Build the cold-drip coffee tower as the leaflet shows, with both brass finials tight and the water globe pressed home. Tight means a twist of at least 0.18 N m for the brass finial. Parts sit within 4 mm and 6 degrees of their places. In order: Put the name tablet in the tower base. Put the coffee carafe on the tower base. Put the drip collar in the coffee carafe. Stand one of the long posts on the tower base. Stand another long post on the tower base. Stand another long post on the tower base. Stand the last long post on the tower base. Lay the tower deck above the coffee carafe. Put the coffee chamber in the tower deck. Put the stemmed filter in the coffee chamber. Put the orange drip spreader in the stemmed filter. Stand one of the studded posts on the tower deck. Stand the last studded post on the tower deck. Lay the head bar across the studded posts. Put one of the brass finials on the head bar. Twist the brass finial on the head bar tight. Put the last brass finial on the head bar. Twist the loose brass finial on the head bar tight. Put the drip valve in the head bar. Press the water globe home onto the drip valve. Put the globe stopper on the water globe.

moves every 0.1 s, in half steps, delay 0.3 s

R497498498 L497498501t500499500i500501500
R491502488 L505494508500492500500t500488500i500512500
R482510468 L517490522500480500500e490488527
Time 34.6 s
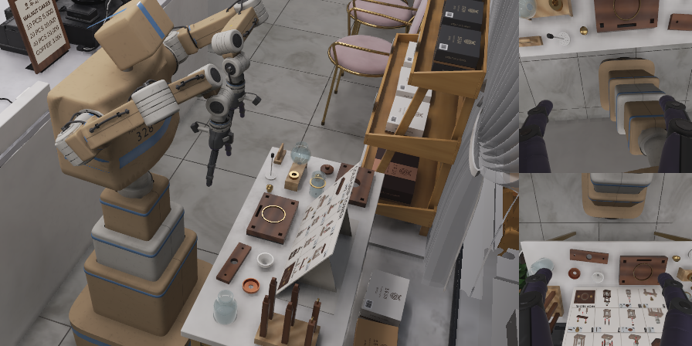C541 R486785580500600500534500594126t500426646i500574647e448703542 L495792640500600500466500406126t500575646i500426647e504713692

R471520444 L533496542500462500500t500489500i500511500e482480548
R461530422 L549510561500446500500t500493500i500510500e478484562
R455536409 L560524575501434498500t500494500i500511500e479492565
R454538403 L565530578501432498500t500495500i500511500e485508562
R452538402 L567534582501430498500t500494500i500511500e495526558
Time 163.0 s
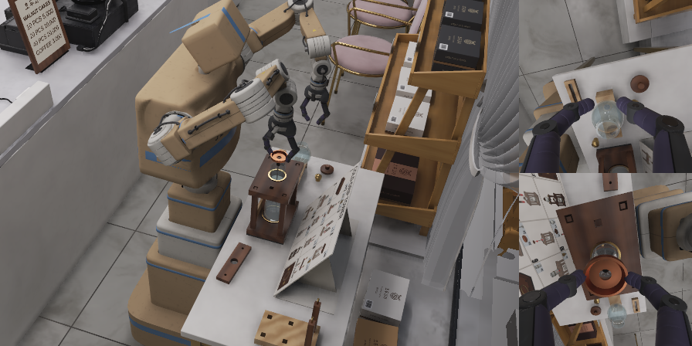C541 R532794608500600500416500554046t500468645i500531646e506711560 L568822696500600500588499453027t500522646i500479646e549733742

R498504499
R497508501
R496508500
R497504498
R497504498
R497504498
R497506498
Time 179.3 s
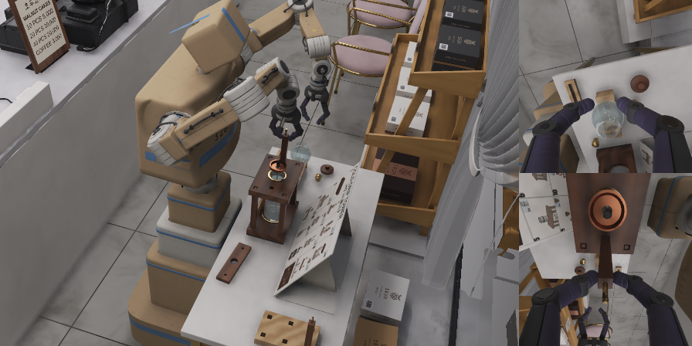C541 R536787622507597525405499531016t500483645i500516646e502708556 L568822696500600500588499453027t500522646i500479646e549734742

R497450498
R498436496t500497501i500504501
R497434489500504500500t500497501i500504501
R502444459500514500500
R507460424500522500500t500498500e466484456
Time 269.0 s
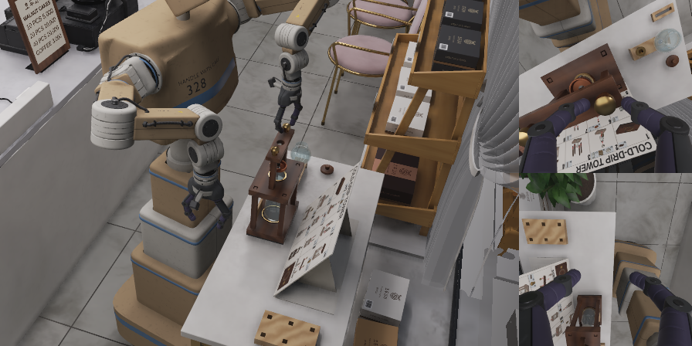C541 R480774514500600500406500533059t500461646i500537647e433686498 L537776622500600500558500582037t500527646i500474646e556680666

L498498503500412500500
L498498503500444500500t500494500i500505500
L498498503500474500500t500497499i500504499
Lt500487496i500519494
Lt500496500i500504500
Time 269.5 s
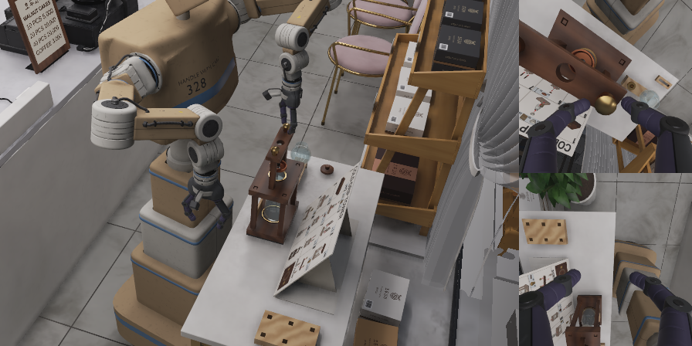C541 R480774514500600500406500533059t500461646i500537647e433686498 L537776622500600500464500593037t500527646i500474646e558683666

Li500502501
Lt500492498i500512497
Lt500480491i500530485
Lt500471484i500541474
L500498504500504500500
L498496503498522499500t500470484i500541474
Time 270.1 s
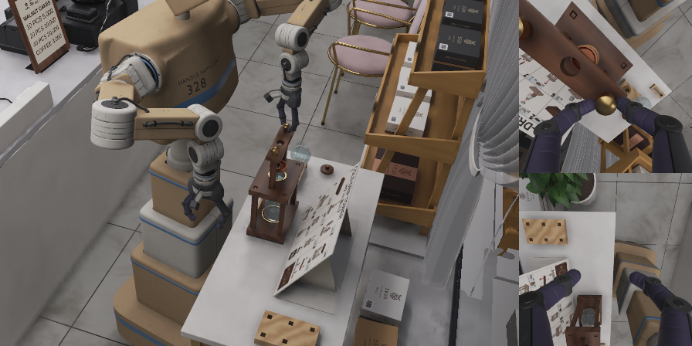C541 R480774514500600500406500533059t500461646i500537647e433686498 L537776622500600501454500589021t500519645i500482645e558683666

L498496503497548501500t500471485e496492502
L498496503499580502500t500476489i500535481
L499496502500606500500t500482493i500528487
L499498502500618500500t500486495i500522491e493488496
L498498503500620500500t500483493i500527488
L500496504500620500500t500479491i500531485
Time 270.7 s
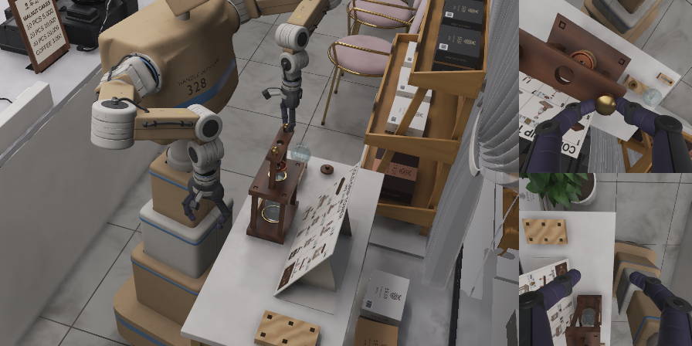C541 R480774514500600500406500533059t500461646i500537647e433686498 L537776622500600500484500599019t500518644i500483645e557682667

L500498504500622500500t500476489i500535481
L500498504498622499500t500473486i500538477e493488496
L498498503498620499500t500471484i500542473
L498498503500620500500
L498496503500622500500t500471485e492488497
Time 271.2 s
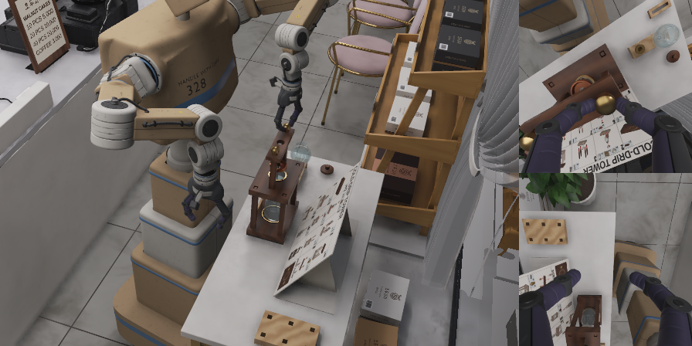C541 R480774514500600500406500533059t500461646i500537647e433686498 L537776622500600500579500562019t500518645i500483645e556680666

L500496504500620500500
L500496504500622500500
L500498504500620500500e494486499
L500498504498620499500
L498496503498620499500
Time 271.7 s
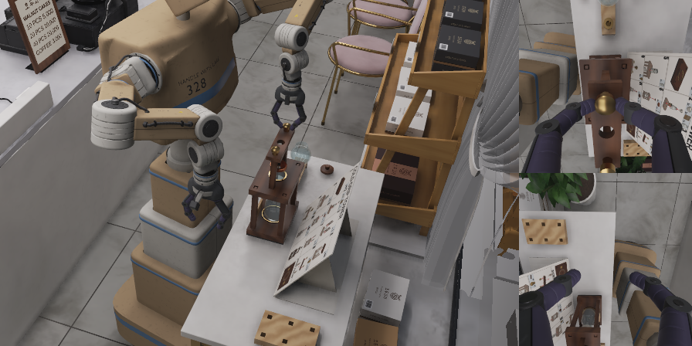C541 R480774514500600500406500533059t500461646i500537647e433686498 L537776622500600500592500460019t500518644i500483645e554676665

L498496503500620500500
L501498503500620500500e490488494
L501498503499620502500
L500496504497620501500
L500496504498622499500
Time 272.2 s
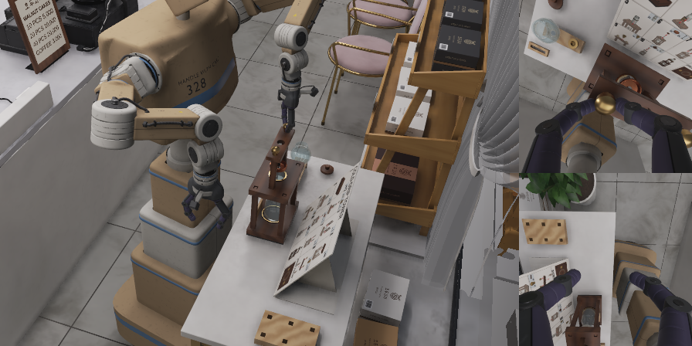C541 R480774514500600500406500533059t500461646i500537647e433686498 L537776623500600500509500400019t500518644i500483645e552674665

L501498503498620499500e488488493
L499498502500620500500
L499496502500622500500
L498498503500620500500
L498498503499622502500e490490494
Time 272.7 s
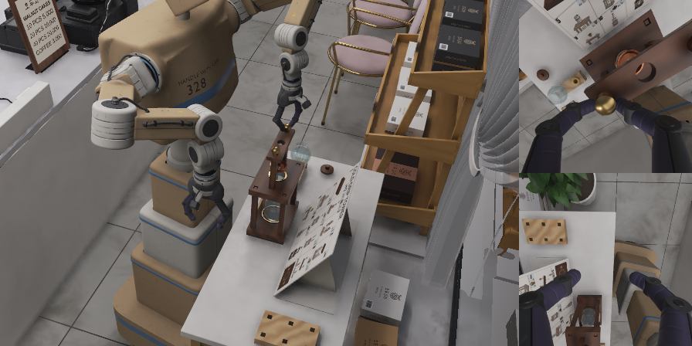C541 R480774514500600500406500533059t500461646i500537647e433686498 L537776623500600500417500444019t500518644i500483645e550670664

L499496502499614502500
L499496502500576500500
hold
Lt500474487i500539476
Lt500479491i500532483
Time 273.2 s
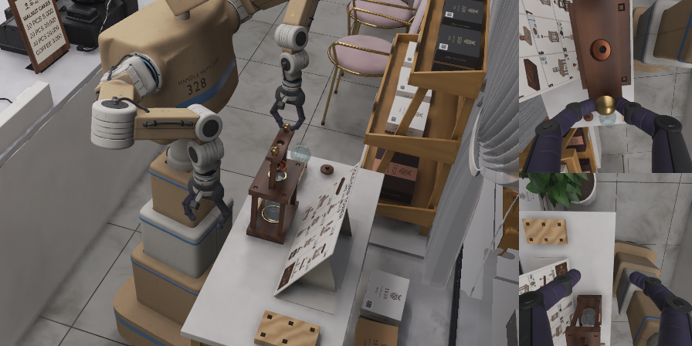C541 R480774514500600500406500533059t500461646i500537647e433686498 L537776622500600500411500546019t500518644i500483645e547667662

Lt500485494i500524489
Lt500488496i500520492
Lt500494498i500511496
Lt500499500i500501500
Lt500501499i500498500
Lt500503499i500496500
Lt500507500i500492500
Lt500508500i500491500
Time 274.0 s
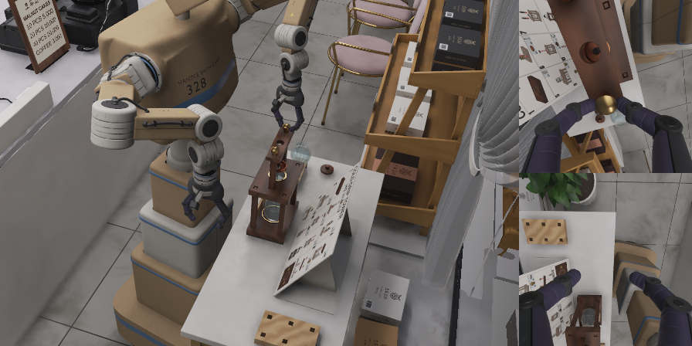C541 R480774514500600500406500533059t500461646i500537647e433686498 L537776622500600500417500556022t500520646i500482646e547667662

Lt500505501i500494501
hold
hold
hold
hold
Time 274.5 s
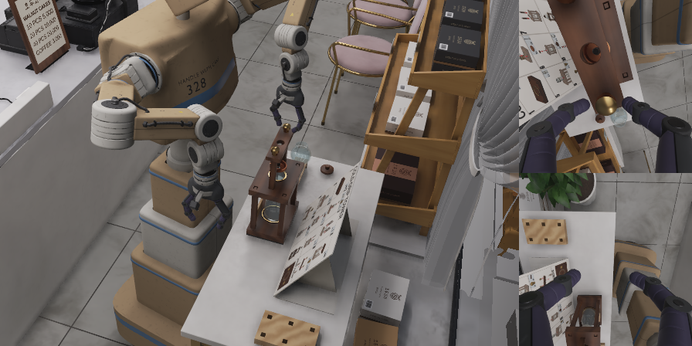C541 R480774514500600500406500533059t500461646i500537647e433686498 L537776622500600500417500556040t500528646i500472647e547667662

hold
Lt500498500i500504499
Lt500494499i500510498
L500498504500482500500t500498500i500504499
L500498504500450500500t500501501i500498501
L498498503500426500500t500503501
L498498503500418500500i500496501
L498498503500416500500e506508501
L500498504500416500500
L498498503498426499500
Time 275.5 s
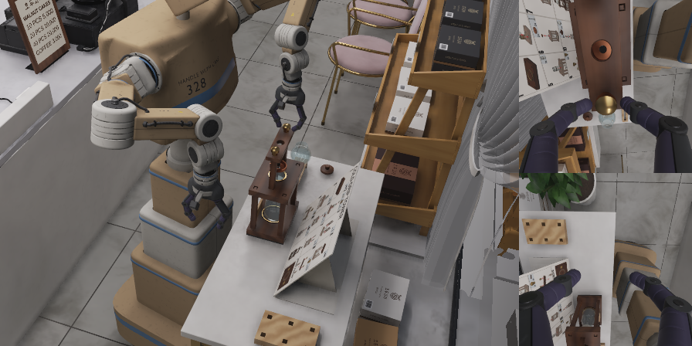C541 R480774514500600500406500533059t500461646i500537647e433686498 L537776623500600500404500529035t500527646i500475646e548668663

L498498503498442499500
L500498504500464500500t500489500i500510500
L501498503500484500500t500491498i500512497
L499498502t500496500i500504500
L498498503t500497499i500503499
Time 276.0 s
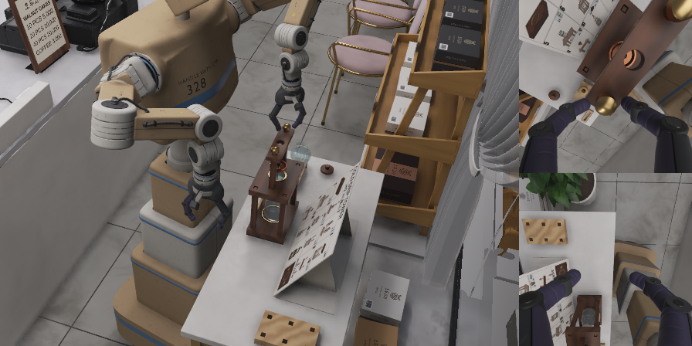C541 R480774514500600500406500533059t500461646i500537647e433686498 L537776623500600500407500464037t500527646i500474647e550670664

Lt500484494i500520492
Lt500473487i500536481
Lt500468483i500543473
Lt500470484
Li500542474
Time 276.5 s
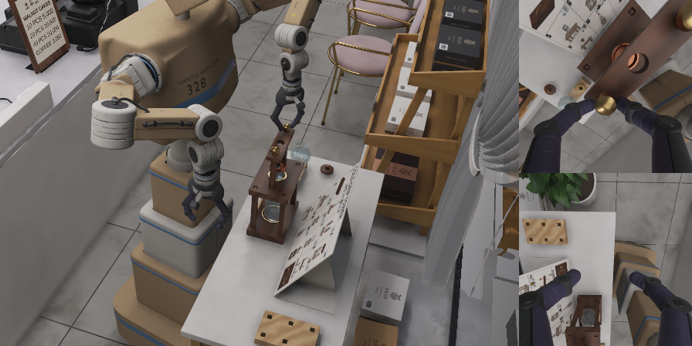C541 R480774514500600500406500533059t500461646i500537647e433686498 L537776623500600500410500457020t500518645i500482646e550670664

Li500541475
Lt500472485
Li500540476
hold
Lt500485494i500522491
Lt500499500i500501500
Lt500502500i500498500
Lt500504500i500496500
Lt500506500i500494500
Lt500507500i500494500
Lt500505500
hold
